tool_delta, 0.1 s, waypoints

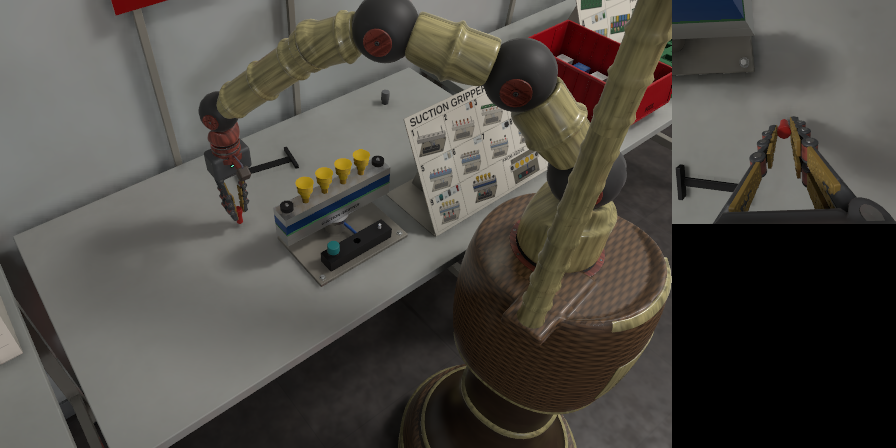R -247 955 968, 0 100 0, -80 0 -59, 20. Base. Camera 1018, -1 72 69, 100 1 0

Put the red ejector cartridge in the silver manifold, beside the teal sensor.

R551527448499500501495 B500499500
